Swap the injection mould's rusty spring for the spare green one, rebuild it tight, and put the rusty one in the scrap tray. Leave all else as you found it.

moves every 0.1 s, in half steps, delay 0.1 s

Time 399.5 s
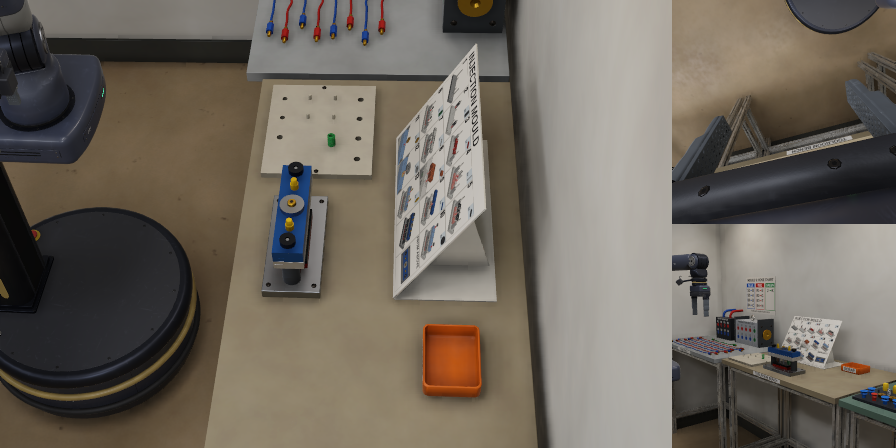C550 R347798560501600500508500600110e326731641

hold
B502497500
B506491500
B511482500
B517473500
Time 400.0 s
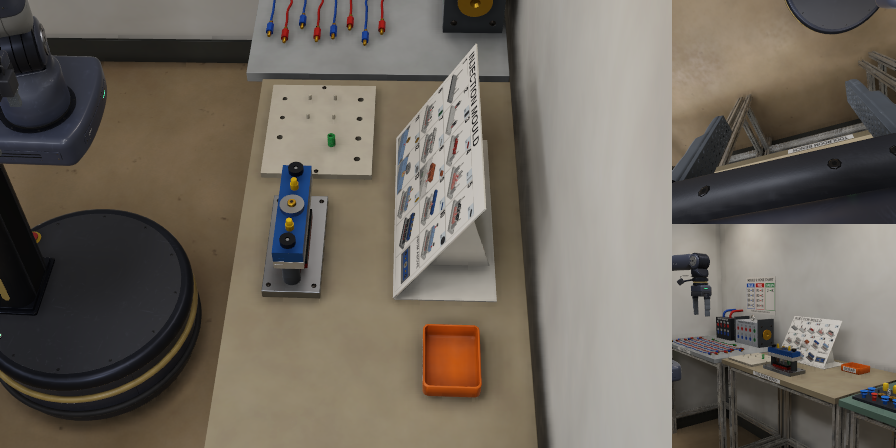C550 R349797556501600500508500600110e328731637

B522464500
B526458500
B530452500
B533448500
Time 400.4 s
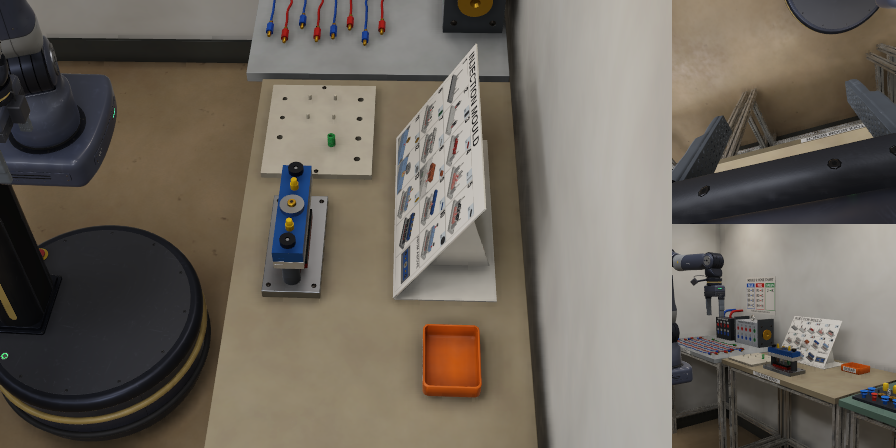C550 R357798540501600500508500600110e335731624

B535445501
B535444501
B535444500
B533446500
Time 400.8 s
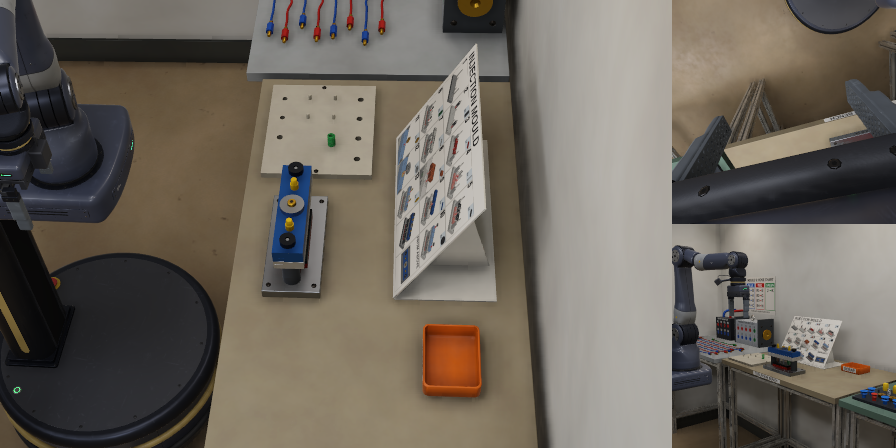C550 R371798514501600500508500600110e348731599

B532449500
B529454500
B525460500
B521467500
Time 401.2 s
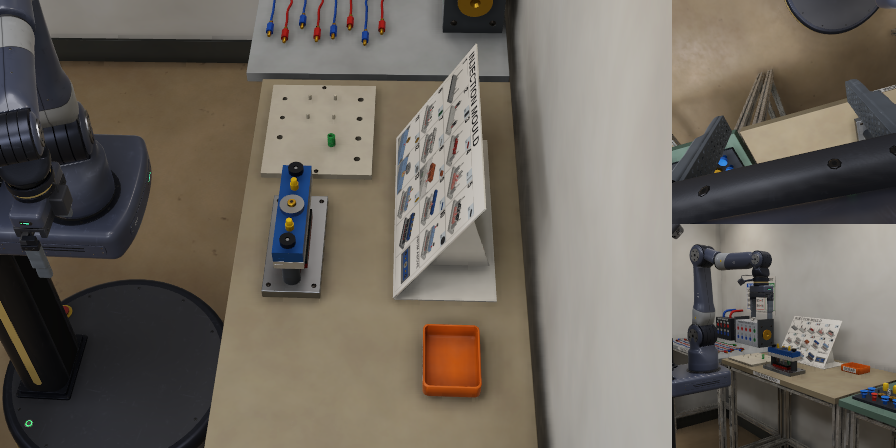C550 R384798490501600500508500600110e363731571

B515476500
B510484500
hold
hold
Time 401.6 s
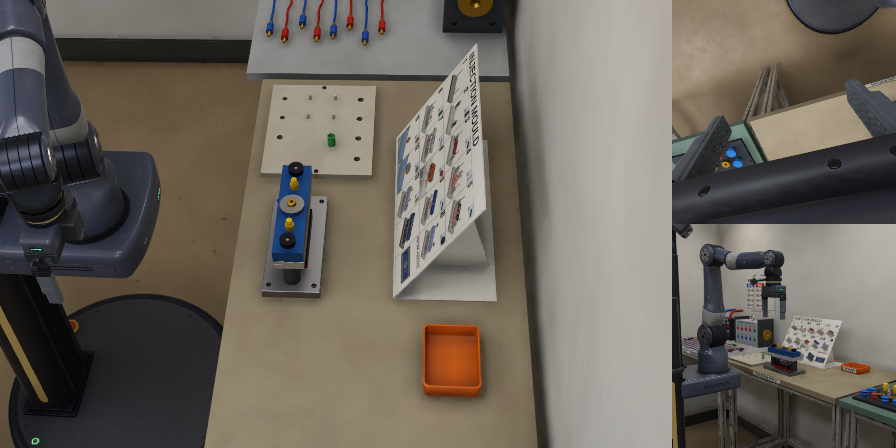C550 R388798482501600500508500600110e367731563

hold
hold
hold
R527510518500524500460
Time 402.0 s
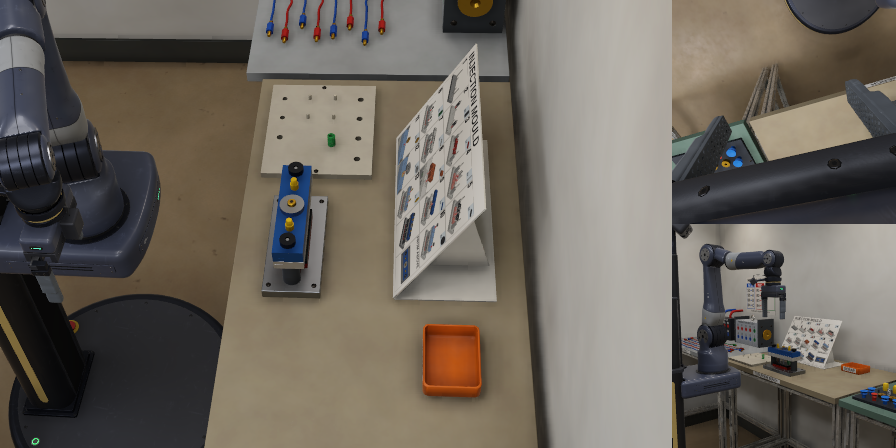C550 R387798482501600500508500600110e367731563

R556522535500550500460
R574530546500566500460
R580534549500574500460
R582534552500576500460
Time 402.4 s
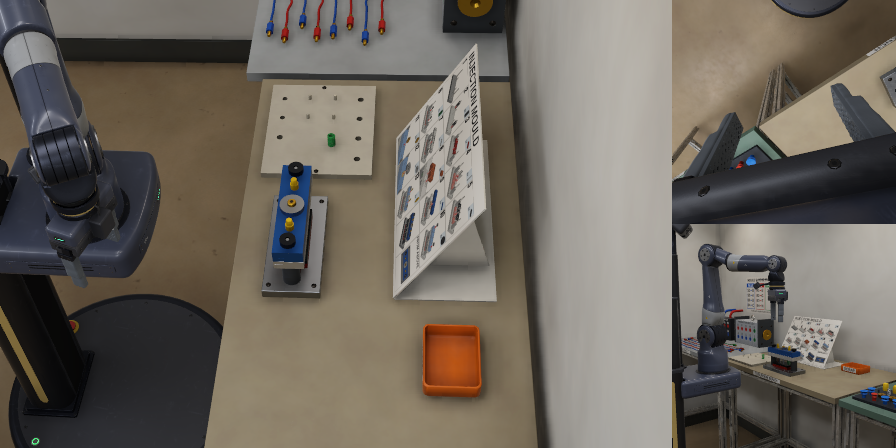C550 R400803490500600500545500589081e366731566

R582534552499576499463
R582534552499576499500
R584534554500578497500
R582534552501576499500
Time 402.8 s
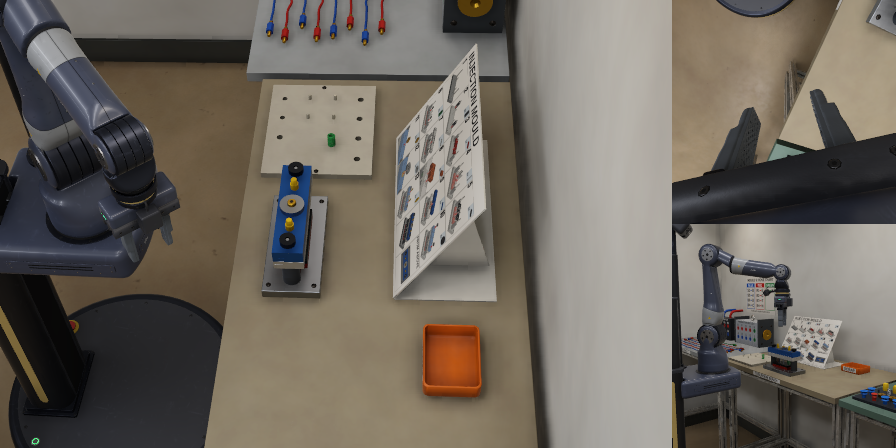C550 R420811503500600499590500544041e368731566

R582534552501576499500
R584534551500576497500
R584534551499578499500
R585534552499578499500
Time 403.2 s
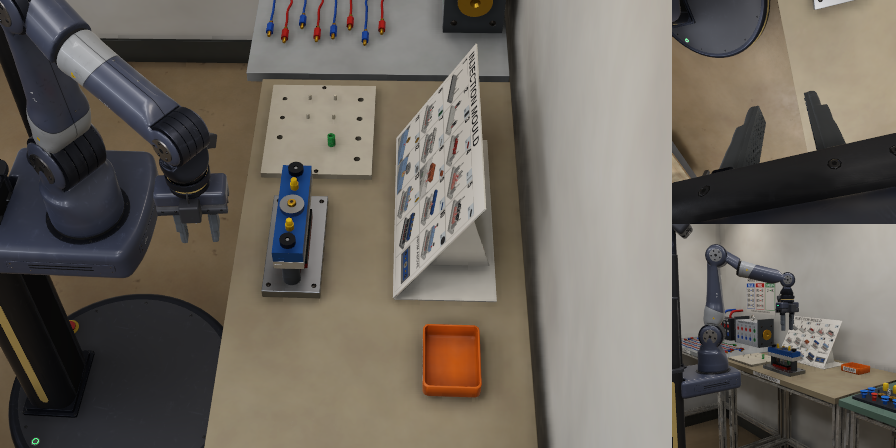C550 R435818513500600500600500495040e372731563

R585534552500576497500
R581534551500576497500
R581536551500576497500
R581538551500578497500
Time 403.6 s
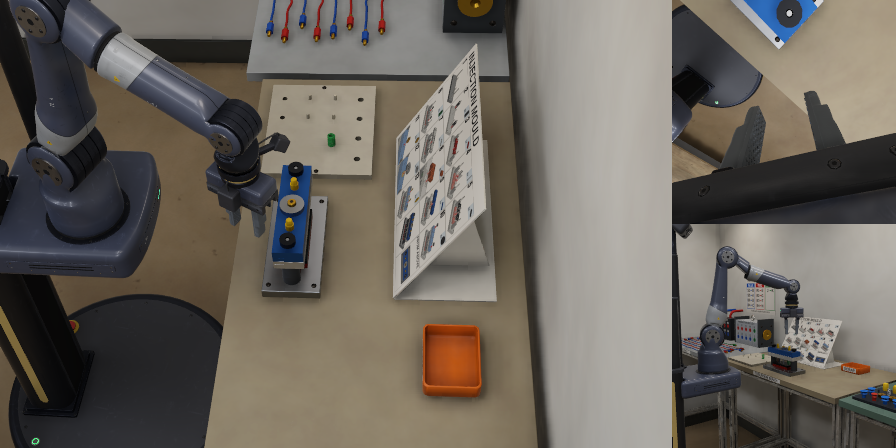C550 R456826526500600500576500435040e386734559

R576542548501578499500
R552546531501566499500
R523546514499548499500
R507528505499528499500
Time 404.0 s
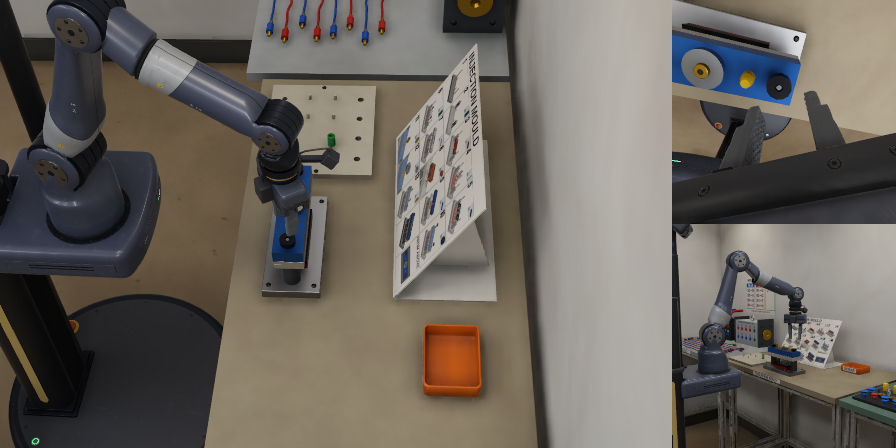C550 R467836533499600500537500407040e397737557

R501508501
hold
hold
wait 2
R497498497
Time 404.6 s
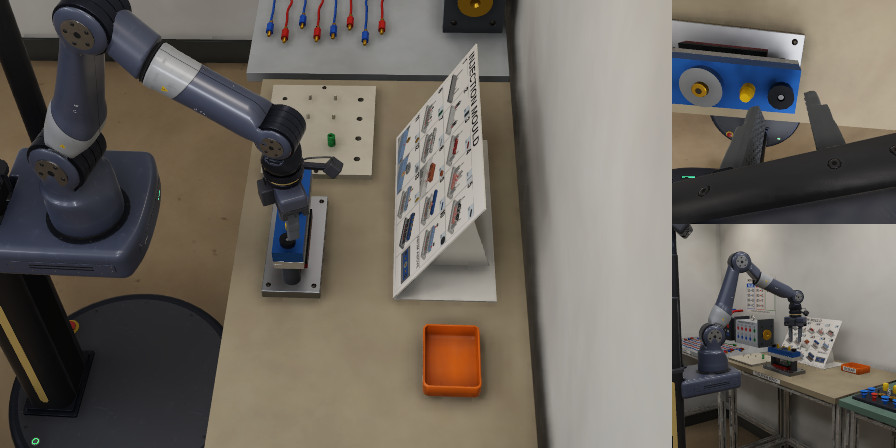C550 R467837533500600500533500406040e398738557

hold
hold
hold
R494516505500500500495
R491534508501500499500
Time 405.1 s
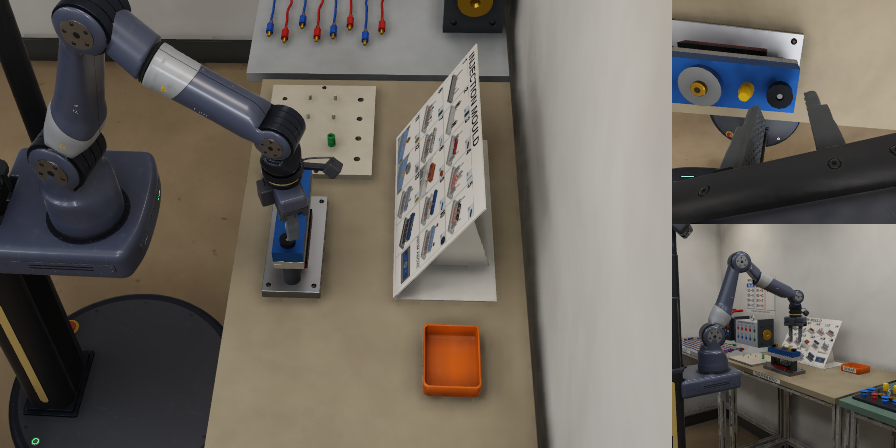C550 R467839534500600500533500406039e398738557

R493540507
R494536503
R497532500
R500528500
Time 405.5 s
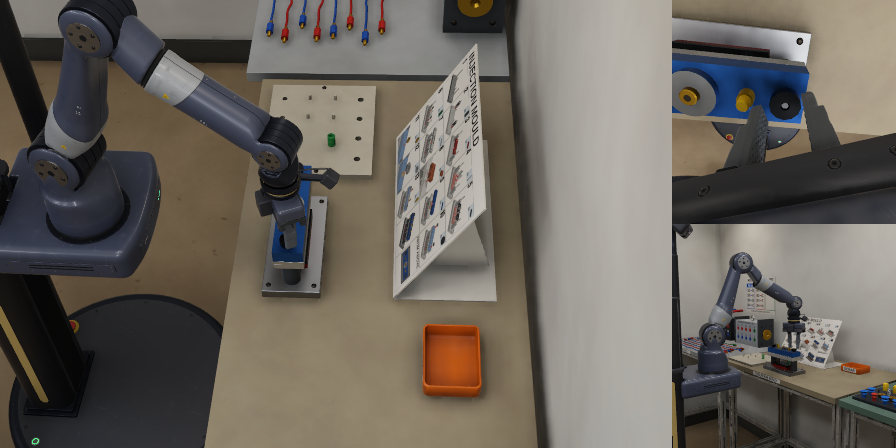C550 R466846534500600500533500406035e400739556

R500516500
hold
R497500500
R497500500500500500480
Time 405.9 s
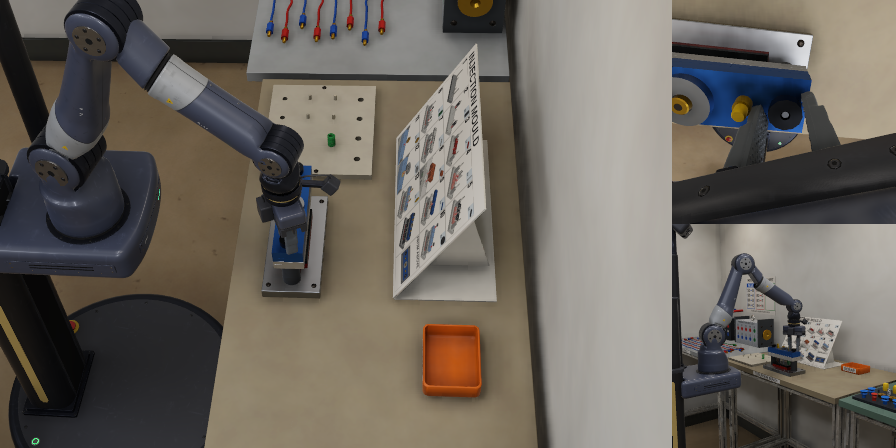C550 R466849534500600500533500406035e402740556

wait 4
R499498501
hold
hold
R499498501500454500500
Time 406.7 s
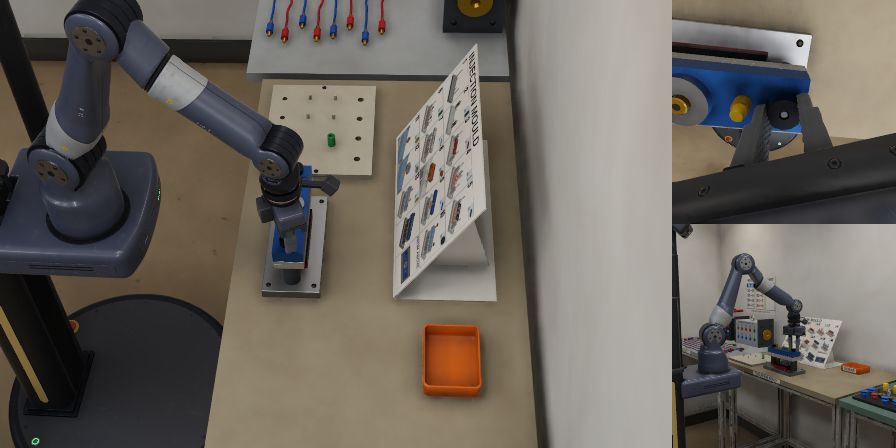C550 R466849534500600500533500406027e402740556

R499498501501410501500
R499498501501394501500
R499498501501392501500
R499498501501392501500
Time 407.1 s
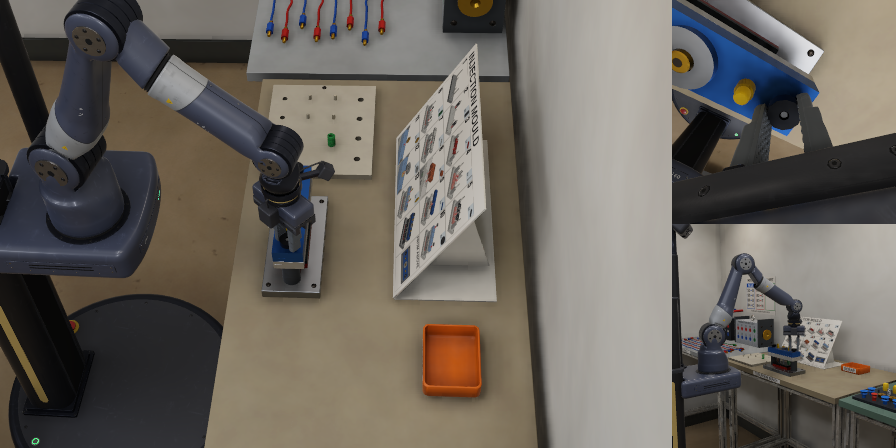C550 R466849534500600500576500435027e402740556

R499498501501392501500
R499498501501392501500
R499498501501392501500
R499498501501392501500
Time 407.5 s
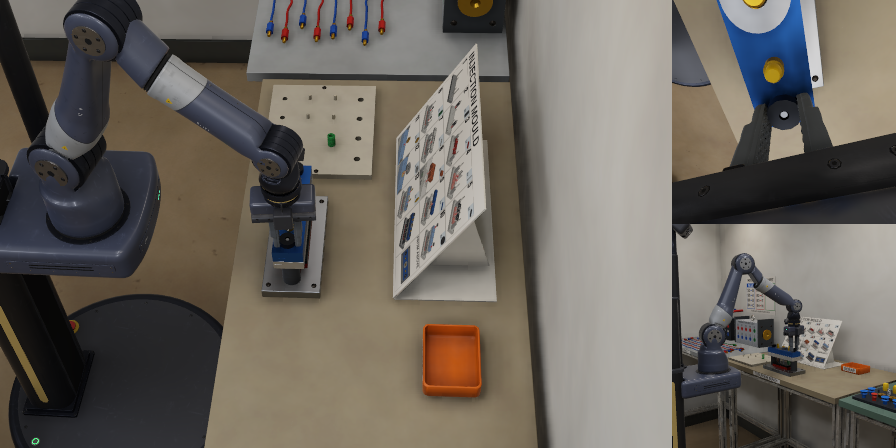C550 R466849534500600500598499522027e402739556

R499498501501392501500
R499498501501392501500
R500498503500392500500
R501498501500392500500
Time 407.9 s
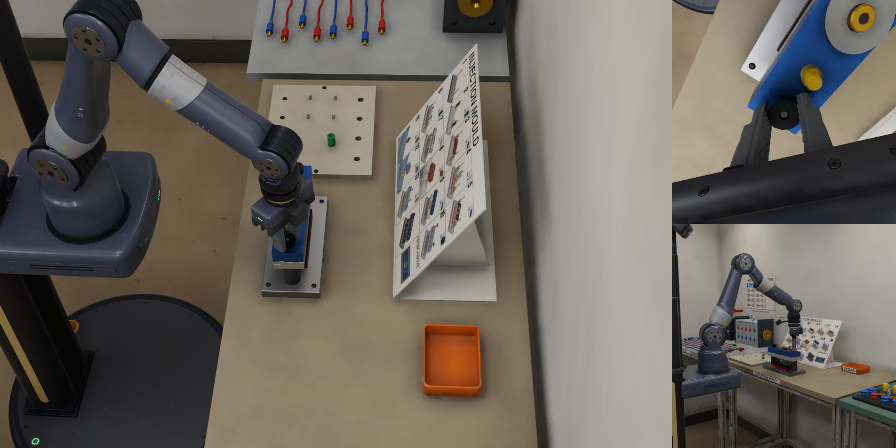C550 R466849534501600500559499581027e402739556

R501498501500390500500
R500498503500394500500
R500498503500392500500
R500498503500392500500
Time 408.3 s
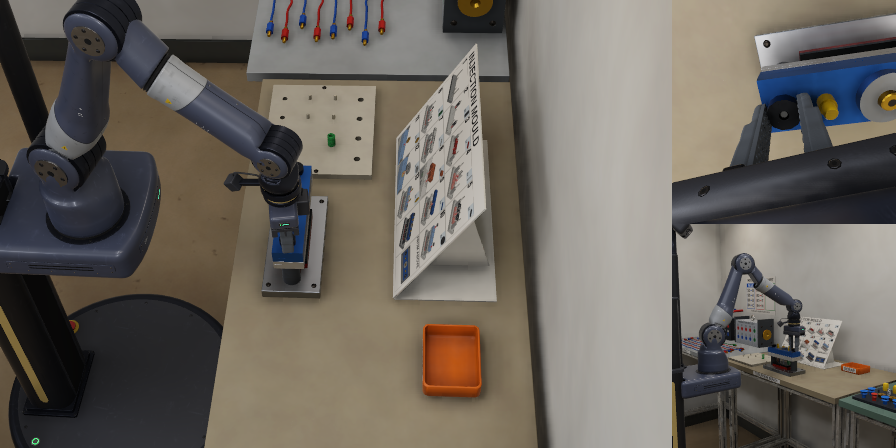C550 R466849534501600500481500598027e402739556

R500498503500392500500
R500498503500394500500
R500498503501392501500
R500498503501392501500
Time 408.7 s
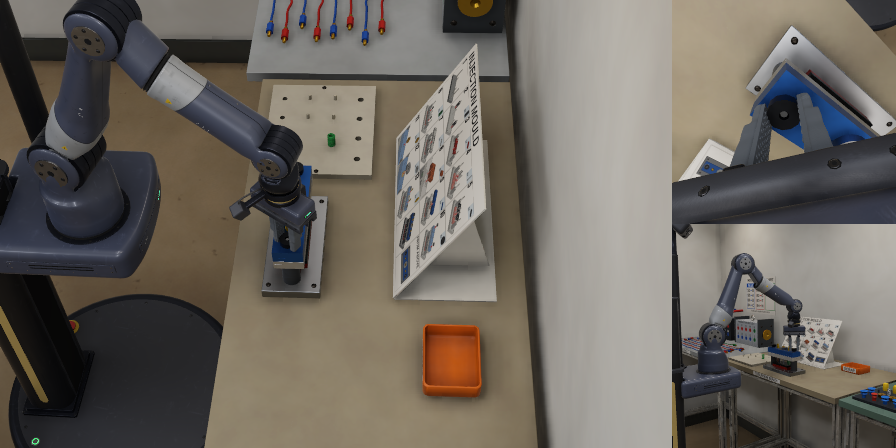C550 R466849534501600500415500553027e402739556

R500498503500392500500
R500498503500392500500
R500498503501392501500
R500498503501394501500
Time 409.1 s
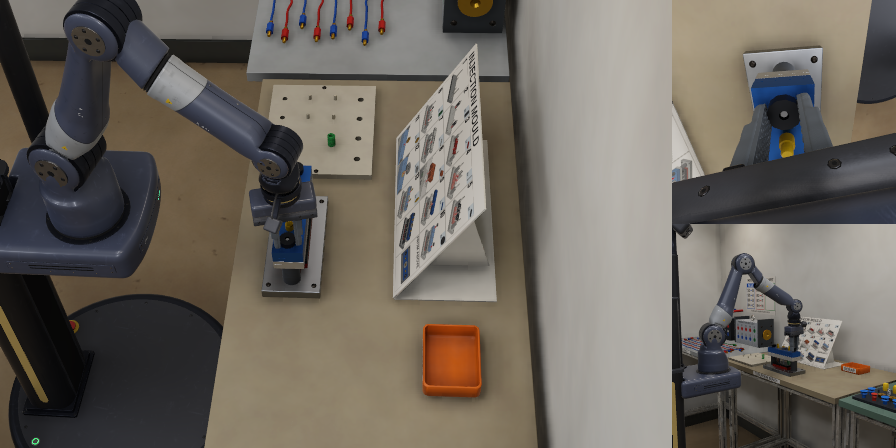C550 R466849534500600500403501474027e402739556

R500498503500400500500
R500498503500438500500
R500498503500478500500
hold
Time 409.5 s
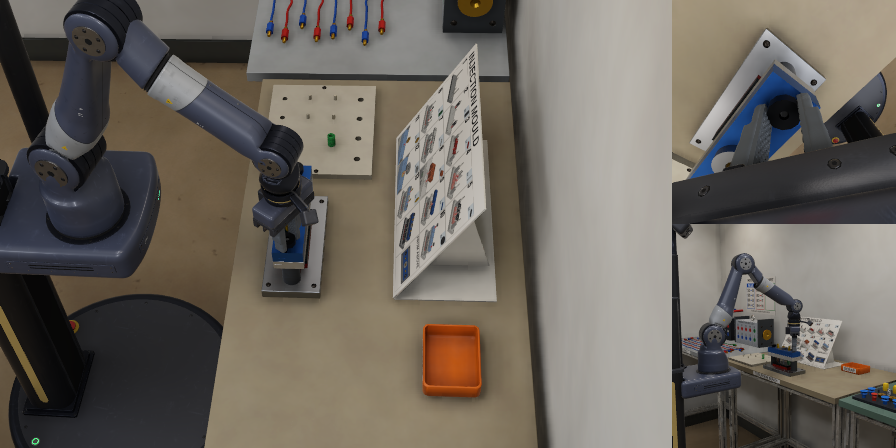C550 R466849534500600500441501419027e402740556

R500498503500500500500
R499500501
hold
hold
hold
R499500501500500500500
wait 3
R499500501500502500510
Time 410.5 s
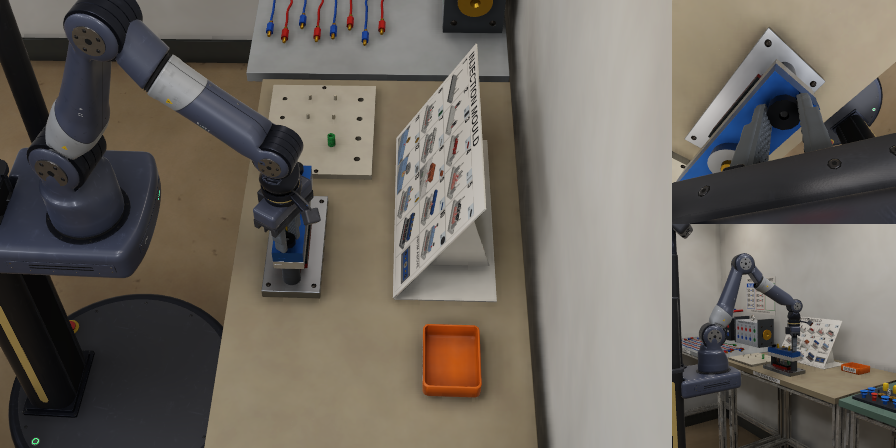C550 R466849534500600500442501418027e402740556

R499500501500502500507
hold
R499498499
hold
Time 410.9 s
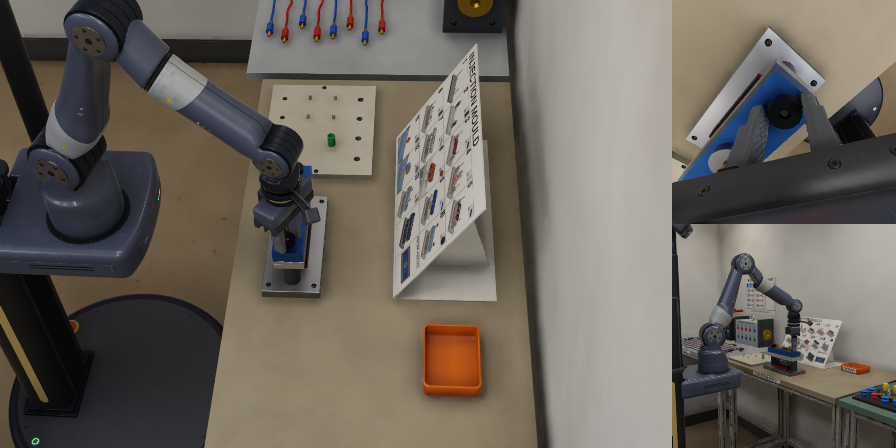C550 R466849534500600500442501419034e402740556

R499498499500530500500
R499498501500574500500
R499498501500602500500
R499500501500608500500
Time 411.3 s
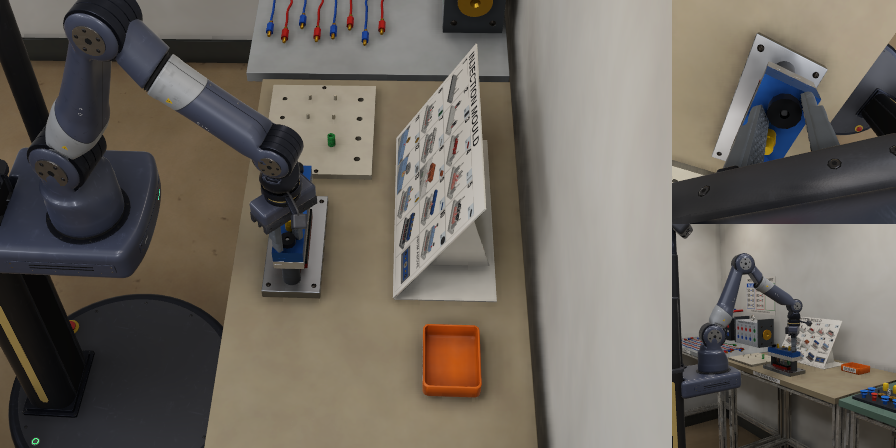C550 R466849534500600500416500445034e402740556

R500500500500610500500
R500500500500610500500
R497498500500612500500
R497498500500610500500
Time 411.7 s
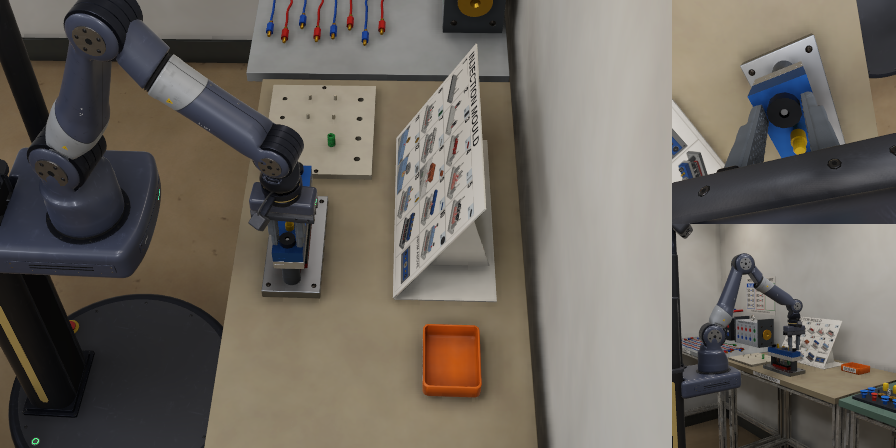C550 R466849534500600501403500526034e402740556

R500500500500608500500
R500500500500610500500
R499498499499612501500
R497498500499610501500
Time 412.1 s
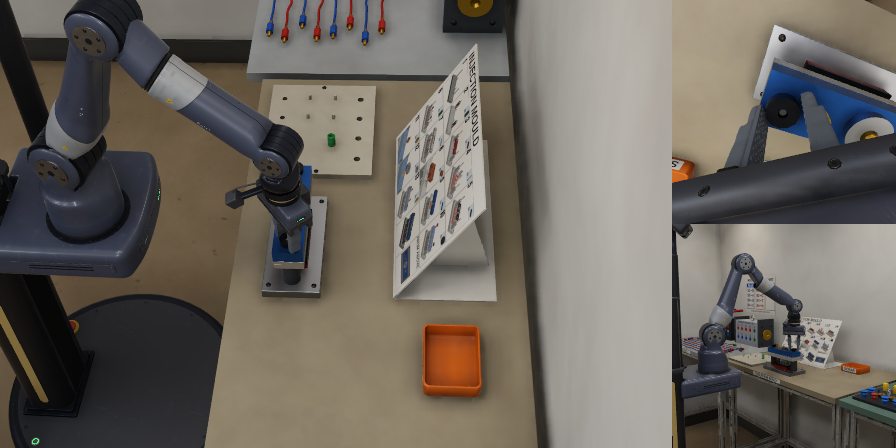C550 R466849534500600500464500593034e402740556

R499500501500610500500
R500500500499610499500
R499500499499610499500
R497498500500608500500
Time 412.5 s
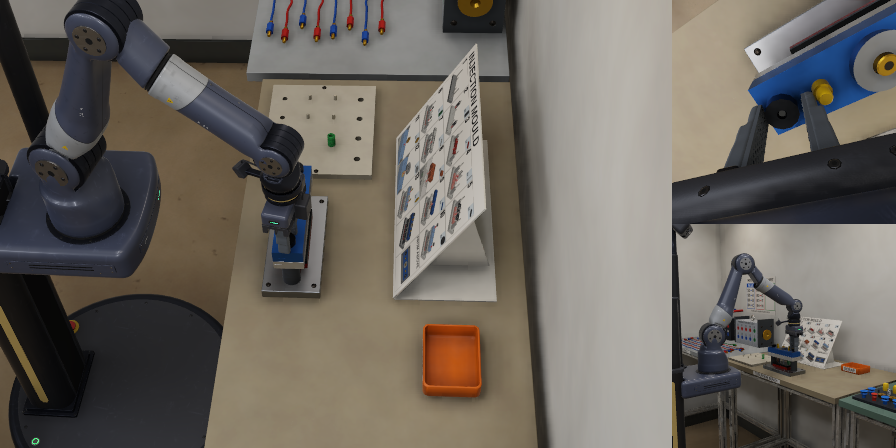C550 R466849534500600500536500593034e402740556

R499498499500610500500
R500500500500612500500
R499500501499610499500
R497498500499612499500
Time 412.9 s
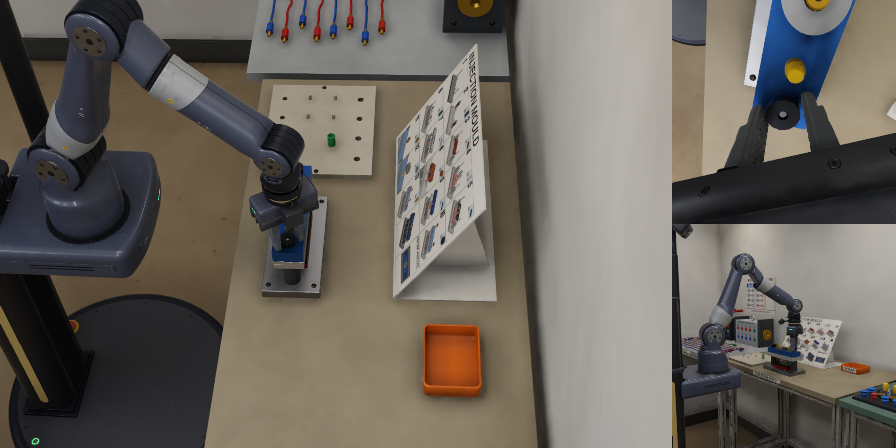C550 R466849534500600500593500537034e402740556

R499498499500610500500
R499500499500610500500
R500500500499610499500
R499498501499610499500
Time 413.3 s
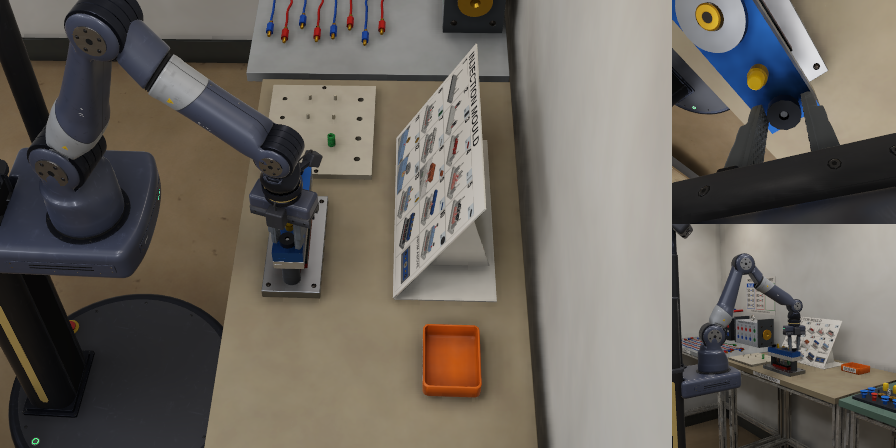C550 R466849534500600500584500446034e402740556

R499498501500608500500
R499500499500608500500
R499500499500582500500
R497500500499538499500
